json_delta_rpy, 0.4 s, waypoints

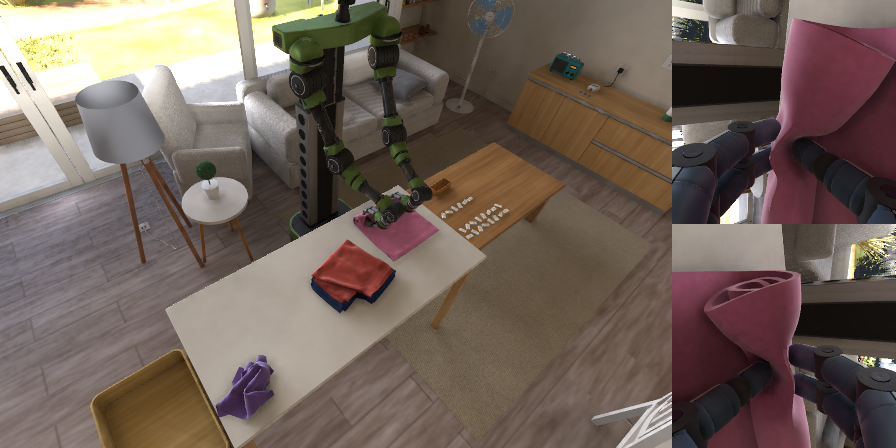R 435 -130 825, -88 3 -47, -47 2 88, 10, tips 0 -16 145, 12 10 147, -12 11 147. L 433 49 826, -88 0 -47, 47 0 -88, 7, tips 0 14 145, 12 -10 148, -12 -10 149. Base. Camera 1259 -1083 2140, -49 45 -75, 63 78 5

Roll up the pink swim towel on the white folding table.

{"right": {"position": {"x": -0.8, "y": -0.2, "z": -0.6}, "rotation": {"roll": 0.0, "pitch": 0.1, "yaw": 0.0}, "grip": 0.00, "thumb": {"thumb_x": 0.0, "thumb_y": 3.3, "thumb_z": -0.8}, "index": {"index_x": 0.0, "index_y": -3.8, "index_z": -1.5}, "middle": {"middle_x": 0.0, "middle_y": -4.8, "middle_z": -1.9}}, "left": {"position": {"x": 5.4, "y": -0.4, "z": -5.1}, "rotation": {"roll": 0.1, "pitch": -5.9, "yaw": 0.0}, "grip": 0.00, "thumb": {"thumb_x": 0.0, "thumb_y": -3.4, "thumb_z": -1.3}, "index": {"index_x": 0.0, "index_y": 5.8, "index_z": -3.3}, "middle": {"middle_x": 0.0, "middle_y": 6.0, "middle_z": -3.4}}, "base": {"forward": 0.1, "left": 0.0, "turn_left": 0.0}}
